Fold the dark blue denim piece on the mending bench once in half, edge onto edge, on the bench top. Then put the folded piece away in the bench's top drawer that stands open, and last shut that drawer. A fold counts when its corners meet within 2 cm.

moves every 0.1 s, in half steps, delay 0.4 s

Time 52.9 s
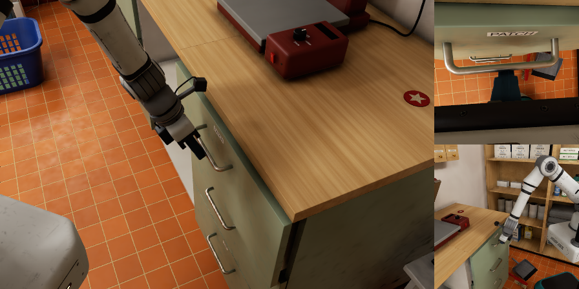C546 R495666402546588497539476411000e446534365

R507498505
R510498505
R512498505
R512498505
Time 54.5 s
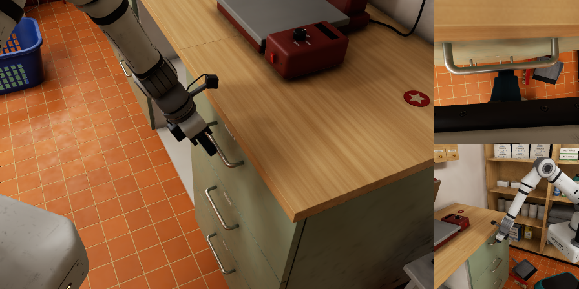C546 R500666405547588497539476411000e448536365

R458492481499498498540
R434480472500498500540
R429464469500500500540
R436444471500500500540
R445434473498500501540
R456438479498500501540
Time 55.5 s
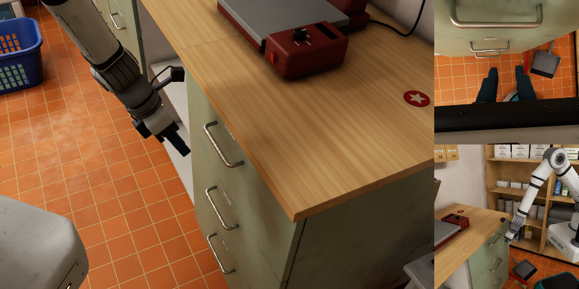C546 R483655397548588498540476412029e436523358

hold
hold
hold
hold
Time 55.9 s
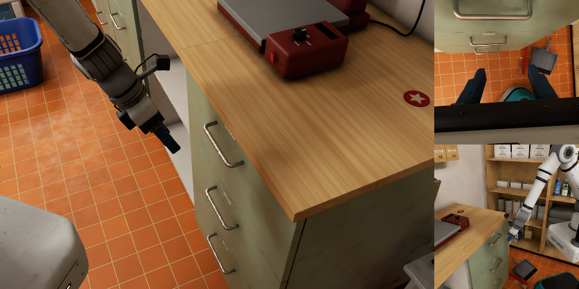C546 R479648395548588498539476411060e432517353

hold
hold
hold
hold
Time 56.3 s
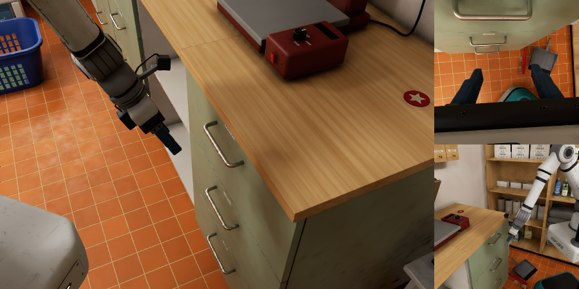C546 R479648395548588497539476411070e432517353

hold
hold
hold
hold
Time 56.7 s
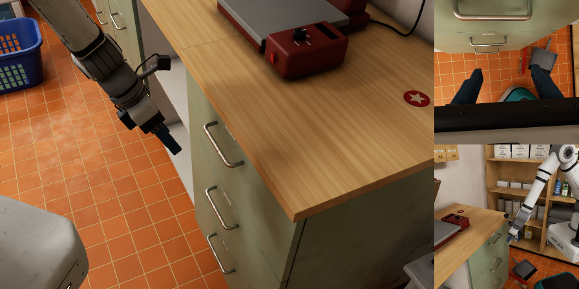C546 R479648395548588497539476411070e432517353

done
